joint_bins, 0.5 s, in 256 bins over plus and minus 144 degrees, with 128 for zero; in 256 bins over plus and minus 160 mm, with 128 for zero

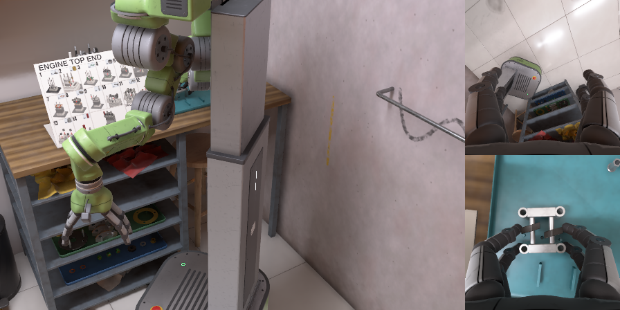R joints 62 -44 75 62 38 -85 82, 315 -524 830, 36 -22 -91, -52 -85 0, 63, tips 18 -40 147, 18 39 147, -18 42 147, -18 -42 147. L joints 87 -64 96 74 130 135 -115, 95 469 924, 0 0 -100, 93 37 0, 126, tips 18 74 147, 18 -74 147, -18 -74 147, -18 74 147. Torso joints 736. Base. Camera -506 1272 1782, 26 -80 -54, -95 -32 2

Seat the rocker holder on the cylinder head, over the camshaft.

128 127 130 129 129 125 129 92 128 135 126 128 119 126 128 119 125 128 137 125 128 128 128 128 128 128 128 255 128 128 128 128 128 128 128 128 128 128 128 128 128 128 128 128
